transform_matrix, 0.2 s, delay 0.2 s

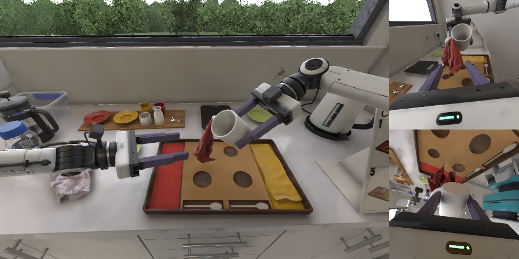R 481 -130 182, -23 79 -57, -95 -30 -2, 76. L 477 23 146, 30 -94 -18, -95 -31 0, 74. Base. Head -3 39. Camera 156 -5 466, 78 -4 -63, -5 -100 0
right matrix: 0.185 -0.954 -0.234 0.481 -0.535 -0.298 0.791 -0.130 -0.825 -0.021 -0.565 0.182; gripper: 0.076
left matrix: 0.058 -0.951 0.303 0.477 -0.166 -0.308 -0.937 0.023 0.984 0.004 -0.176 0.146; gripper: 0.074
base: 0.000 0.000 0.000
head: -0.053 0.680

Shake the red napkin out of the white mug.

right matrix: 0.147 -0.969 -0.199 0.474 -0.318 -0.237 0.918 -0.121 -0.937 -0.071 -0.343 0.171; gripper: 0.065
left matrix: 0.055 -0.954 0.296 0.473 -0.167 -0.301 -0.939 0.038 0.984 0.002 -0.176 0.149; gripper: 0.070
